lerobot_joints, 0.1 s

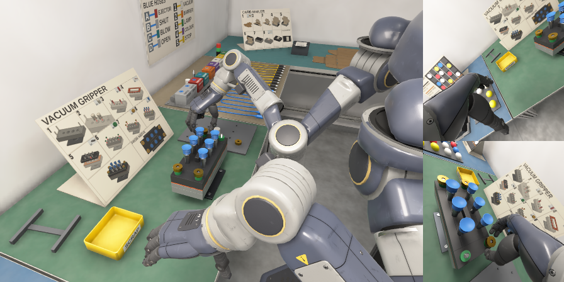R joints -47 62 69 96 -24 -101 -69, 528 -105 934, 0 0 -100, 75 66 0, 36, tips 15 21 124, 24 72 125, 7 72 125, -10 40 65, -21 39 58. L joints -74 -65 113 130 74 -87 14, 336 356 999, 0 0 -100, -100 0 0, 96, tips 15 12 123, 21 -106 124, 4 -106 125, -13 -107 122, -28 -104 102. Torso joints 555. Base. Camera 210 572 1411, 32 -75 -57, -92 -40 0
{"right_j1.pos": -46.7, "right_j2.pos": 61.5, "right_j3.pos": 69.2, "right_j4.pos": 95.8, "right_j5.pos": -24.3, "right_j6.pos": -100.8, "right_j7.pos": -69.3, "right_grip.pos": 37, "right_thumb_x.pos": 15.0, "right_thumb_y.pos": 21.2, "right_thumb_z.pos": 124.0, "right_index_x.pos": 23.7, "right_index_y.pos": 71.8, "right_index_z.pos": 125.1, "right_middle_x.pos": 6.8, "right_middle_y.pos": 72.4, "right_middle_z.pos": 125.3, "right_ring_x.pos": -9.8, "right_ring_y.pos": 40.2, "right_ring_z.pos": 64.9, "right_little_x.pos": -21.1, "right_little_y.pos": 38.8, "right_little_z.pos": 58.5, "left_j1.pos": -73.7, "left_j2.pos": -65.1, "left_j3.pos": 113.4, "left_j4.pos": 130.4, "left_j5.pos": 73.9, "left_j6.pos": -87.5, "left_j7.pos": 14.3, "left_grip.pos": 100, "left_thumb_x.pos": 15.0, "left_thumb_y.pos": 12.0, "left_thumb_z.pos": 123.1, "left_index_x.pos": 21.1, "left_index_y.pos": -105.6, "left_index_z.pos": 124.2, "left_middle_x.pos": 4.0, "left_middle_y.pos": -106.2, "left_middle_z.pos": 125.3, "left_ring_x.pos": -12.6, "left_ring_y.pos": -106.9, "left_ring_z.pos": 121.5, "left_little_x.pos": -28.2, "left_little_y.pos": -104.4, "left_little_z.pos": 102.2, "t1.pos": 554.8, "forward.pos": 0.0, "left.pos": 0.0, "turn_left.pos": 0.0}

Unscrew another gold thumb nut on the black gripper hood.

{"right_j1.pos": -57.1, "right_j2.pos": 60.5, "right_j3.pos": 71.4, "right_j4.pos": 101.8, "right_j5.pos": -34.4, "right_j6.pos": -87.1, "right_j7.pos": -46.6, "right_grip.pos": 38, "right_thumb_x.pos": 14.7, "right_thumb_y.pos": 20.4, "right_thumb_z.pos": 124.5, "right_index_x.pos": 23.7, "right_index_y.pos": 71.9, "right_index_z.pos": 125.1, "right_middle_x.pos": 6.7, "right_middle_y.pos": 72.3, "right_middle_z.pos": 125.2, "right_ring_x.pos": -9.7, "right_ring_y.pos": 40.1, "right_ring_z.pos": 65.8, "right_little_x.pos": -21.2, "right_little_y.pos": 39.5, "right_little_z.pos": 59.7, "left_j1.pos": -73.6, "left_j2.pos": -65.1, "left_j3.pos": 113.4, "left_j4.pos": 130.4, "left_j5.pos": 74.0, "left_j6.pos": -87.5, "left_j7.pos": 14.2, "left_grip.pos": 100, "left_thumb_x.pos": 15.0, "left_thumb_y.pos": 12.0, "left_thumb_z.pos": 123.1, "left_index_x.pos": 21.1, "left_index_y.pos": -105.6, "left_index_z.pos": 124.2, "left_middle_x.pos": 4.0, "left_middle_y.pos": -106.2, "left_middle_z.pos": 125.3, "left_ring_x.pos": -12.6, "left_ring_y.pos": -106.9, "left_ring_z.pos": 121.5, "left_little_x.pos": -28.2, "left_little_y.pos": -104.4, "left_little_z.pos": 102.2, "t1.pos": 554.8, "forward.pos": -0.1, "left.pos": -0.2, "turn_left.pos": 0.0}
